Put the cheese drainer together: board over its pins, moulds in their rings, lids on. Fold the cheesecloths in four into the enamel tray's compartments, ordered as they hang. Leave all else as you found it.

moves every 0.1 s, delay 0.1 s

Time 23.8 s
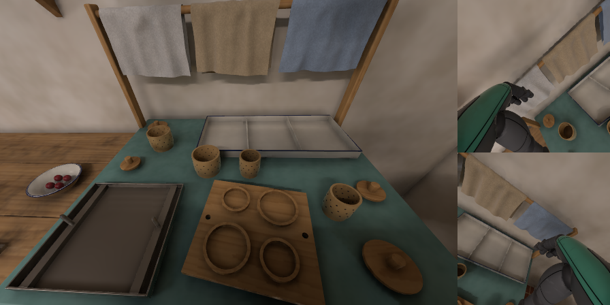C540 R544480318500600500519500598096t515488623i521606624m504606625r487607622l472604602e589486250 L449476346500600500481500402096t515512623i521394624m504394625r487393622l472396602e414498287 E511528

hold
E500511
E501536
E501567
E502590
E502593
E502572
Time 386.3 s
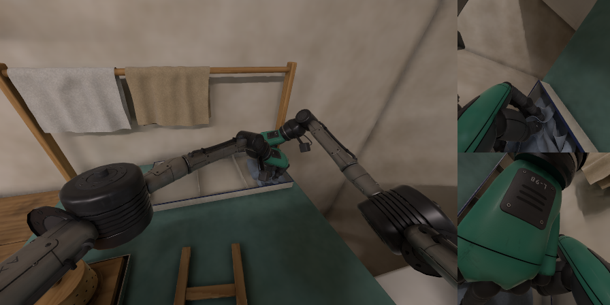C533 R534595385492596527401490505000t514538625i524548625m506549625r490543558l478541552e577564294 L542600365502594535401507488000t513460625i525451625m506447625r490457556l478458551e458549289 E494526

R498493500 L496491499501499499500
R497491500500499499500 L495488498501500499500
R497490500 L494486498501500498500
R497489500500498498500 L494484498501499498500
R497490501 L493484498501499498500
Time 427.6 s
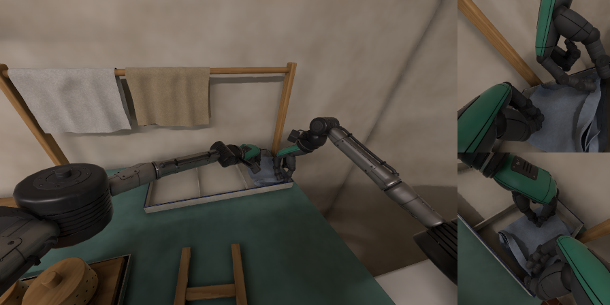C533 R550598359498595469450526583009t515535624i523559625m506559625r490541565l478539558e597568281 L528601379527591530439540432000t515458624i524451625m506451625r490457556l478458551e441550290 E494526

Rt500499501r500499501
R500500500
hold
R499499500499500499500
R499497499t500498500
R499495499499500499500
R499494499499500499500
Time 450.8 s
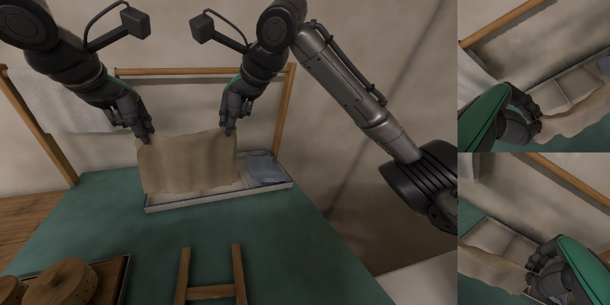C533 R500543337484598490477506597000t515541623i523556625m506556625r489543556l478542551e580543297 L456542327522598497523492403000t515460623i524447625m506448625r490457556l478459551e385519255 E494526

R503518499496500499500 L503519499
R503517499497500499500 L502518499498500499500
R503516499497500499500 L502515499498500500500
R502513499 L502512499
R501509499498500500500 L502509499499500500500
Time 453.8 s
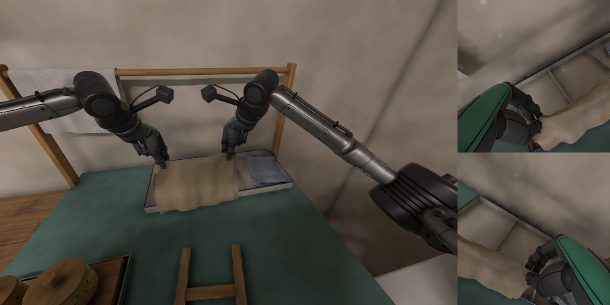C533 R500569350487597481477516596000t515541623i523556625m506556625r489543556l478542551e580554296 L455568340524597489522484404000t515460623i524447625m506448625r490457556l478459551e387529262 E494526

R497513511 L496513513
R496511512 L496512514
R496511512 L497512513
R497511512 L497512512500499500500
R497512512500500500500 L498511512499500500500
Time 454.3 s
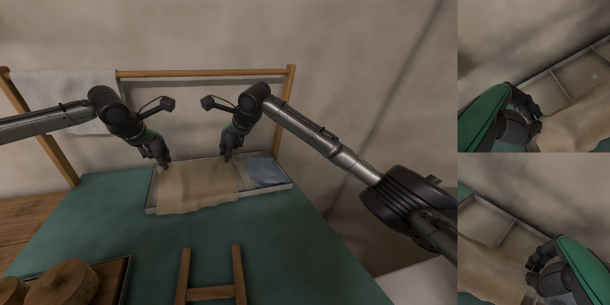C533 R498575356487597480477517596000t515541623i523556625m506556625r489543556l478542551e576555297 L453575347525596488521483404000t515460623i524447625m506448625r490457556l478459551e389531265 E494526

R497512513499500500500 L497511513
R498512513 L497512513499500500500
R497511513499500499500 L497512513
R497511513499501499500 L498512513499499500500
R497511513 L498512512499500500500
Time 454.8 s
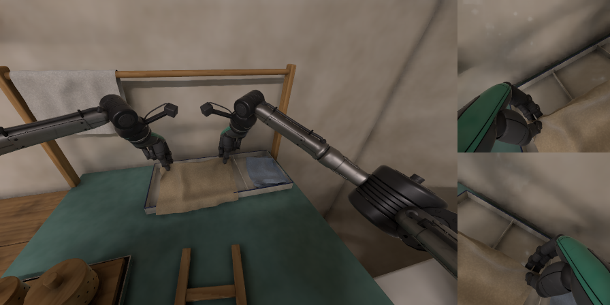C533 R497581363488597478477519595000t515541623i523556625m506556625r489543556l478542551e572556298 L452581353525596486522481404000t515460623i524447625m506448625r490457556l478459551e391533268 E494526

R497512514499500500500 L497512512499500499500
R497512513 L497511513499500499500
R497511513499500500500 L497511513
R497510512499500500500 L497511513499500500500
R498510512499500500500 L497510512499500500500
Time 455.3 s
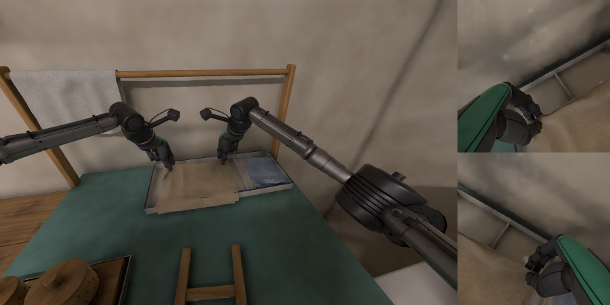C533 R496587370488596475478522595000t515541623i523556625m506556625r489543556l478542551e566556299 L451587360525595484521478405000t515460623i524447625m506448625r490457556l478459551e395536272 E494526

R498509512499500500500 L497509511499500500500e507500507
R498508512 L497508511499500500500
R497507511 L496507511
R497505511500500499500 L497505511
R498506509499500499500 L497506509500500500500
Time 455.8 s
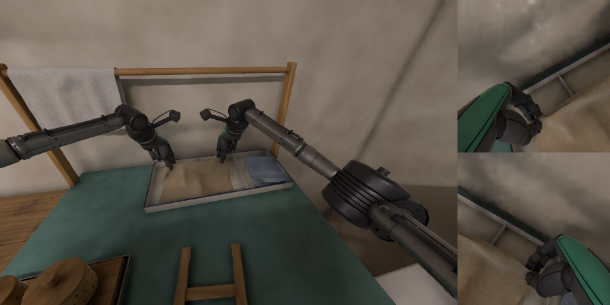C533 R494591375488596474478523595000t515541623i523556625m506556625r489543556l478542551e559555300 L449591365526595482521476405000t515460623i524447625m506448625r490457556l478459551e399537275 E494526

R498506509 L498506509499500500500
R498506510499501500500 L498506509
R498506510 L498506510499499500500
R498506509 L498506509
R498505508500500500500 L498505508
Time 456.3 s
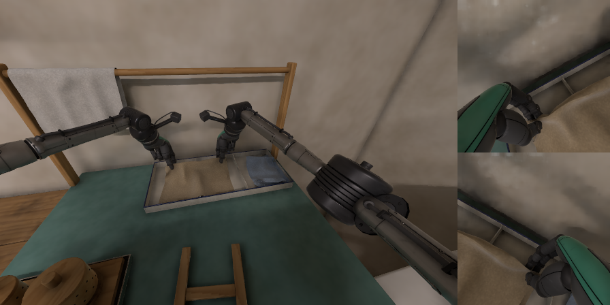C533 R493594380489595472478526594000t515541623i523556625m506556625r489543556l478542551e551552301 L448594370526595480522474406000t515460623i524447625m506448625r490457556l478459551e403538278 E494526

R498503506 L499503506500500500500
R499502504 L499502505
R499501502
R500500501 L501500501
L500500500500500500500
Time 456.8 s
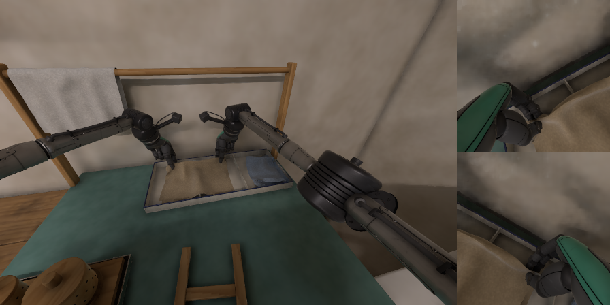C533 R493596383489595471478526594000t515541623i523556625m506556625r489543556l478542551e546550300 L447595373526594480522474406000t515460623i524447625m506448625r490457556l478459551e406540280 E494526

hold
hold
R500500500 L500499500
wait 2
Rt501507497i499497499m500497498l501499500 Lt501493498i499503499m499503498r500500501
Rt500498499i500503500m500503499r500500503l501498502 Lt500502500i500496500m500495500r500502503l501500501
Rt500488501i500510501m500510501r501496506l501498506 Lt500511501i500487501m500487501r500501505l501502505
Rt499484502i501512501m500512501r501497509l501498507 Lt500515502i500485501m500485501r500502505l501502507
Lr500501504
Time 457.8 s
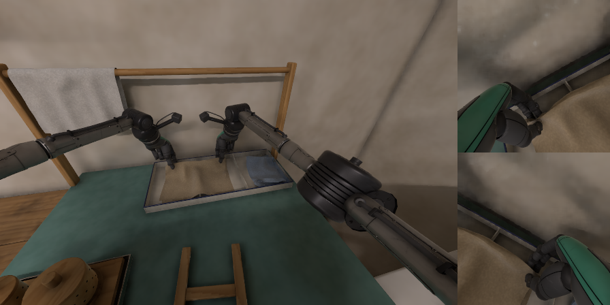C533 R493596383489595472478526594011t515536623i523561625m506562625r490541560l478540555e546550300 L447595373526594480522474406010t515465624i524440625m506440625r490459560l479460554e406540280 E494526

Rt500493501r500500504l501499503 Lt500507500i500495500r500500502l500501504
Rl500500502 Lr500500502l500500502
Lr500500502
Lr500500502
Lr500500502
R499500500 L500500500
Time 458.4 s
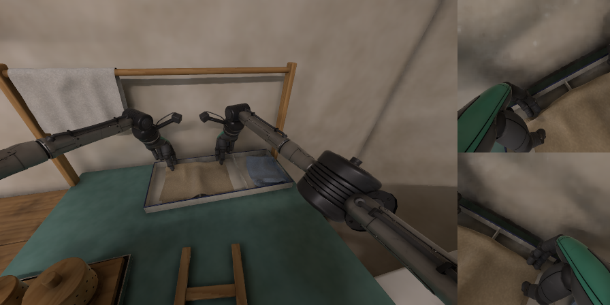C533 R493596383489595472478526594028t515525625i524568626m506568625r490540566l479539560e546550300 L447595373526594480522474406028t515475624i524432625m506432625r490459565l478461560e406540280 E494526

R499500501 L500501501
R499500502 L500501502
R500499504499500500500 L500500503
R499497504 L500498503
R499495504 L500496503
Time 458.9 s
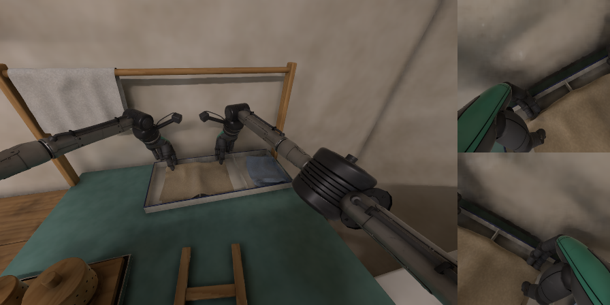C533 R492596384489595471478527594028t515525625i524568626m506568625r490540566l479539560e543548300 L447596374526594480522474406028t515475624i524432625m506432625r490459566l478461560e407540281 E494526

R499493503501500500500 L500493502
R500492501502500500500 L500492501501500500500
R500492500502500500500 L500492500502500501500
R501492499502500500500 L500492500502500501500
R500491499502500501500 L501491499502500501500
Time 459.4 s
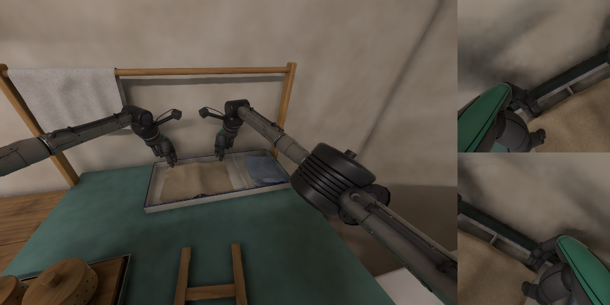C533 R492592385489595472478525594028t515525625i524568626m506568625r490540566l479539560e542546300 L447593375525595482522476405028t515475624i524432625m506432625r490459566l479461560e407539281 E494526

R501492499502500501500 L500491499502500500500
R501492498502500501500 L500491498502500500500
R501491498503500500500 L499491498503500500500
R500491498 L500491499503500501500
R500492499502500501500 L500491499
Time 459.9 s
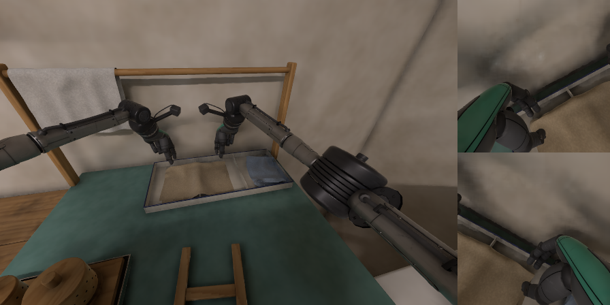C533 R492588385488597477478520595028t515525625i524568626m506568625r490540566l479539560e547548301 L447588374525596486522480405028t515475624i524432625m506432625r490459566l479461560e405537280 E494526

R499493499 L500493499501500500500
R500495500501500501500 L500495499501500500500
R499496500501500500500 L500497500
L500498500
R500499499
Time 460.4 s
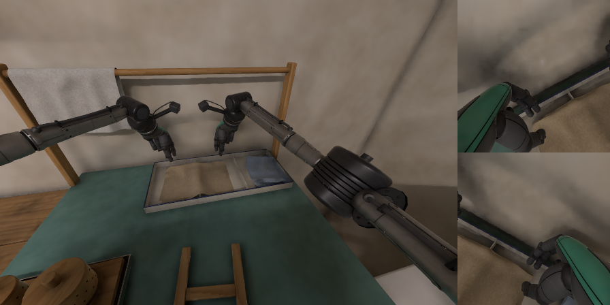C533 R492586385487597479478518596028t515525625i524568626m506568625r490540566l479539560e549548301 L447586374524596487522482404028t515475624i524432625m506432625r490459566l479461560e404536279 E494526

hold
hold
hold
Rt500498500i500502500m500502500 L500499499501500500500t500503501i500497500m500497500
R500499500501499500500t500493500i500508500m500507500 L500499498501501500500t500508501i500492500m500492500
R499499499501497500500t500492500m500508500 L501499497501503501500e498496498
